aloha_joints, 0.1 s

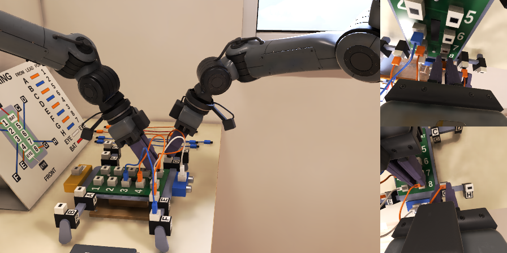R joints 30 1 -56 62 -53 -37 16, 409 133 110, 0 47 -88, 100 1 0, 13. L joints 24 49 -63 94 -48 -9 19, 350 170 103, 0 -52 -86, 100 1 0, 13. Torso joints 662. Base. Camera -389 -10 504, 92 11 -38, 12 -99 0
[0.424, 0.857, -1.094, 1.637, -0.845, -0.165, 0.331, 0.14, 0.530, 0.018, -0.973, 1.089, -0.933, -0.640, 0.272, 0.14, 0.662, 0.000, 0.000, 0.000]

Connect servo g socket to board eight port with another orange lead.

[0.421, 0.848, -1.099, 1.621, -0.836, -0.170, 0.322, 0.00, 0.529, 0.014, -0.979, 1.072, -0.918, -0.632, 0.258, 0.00, 0.662, 0.000, 0.000, 0.000]
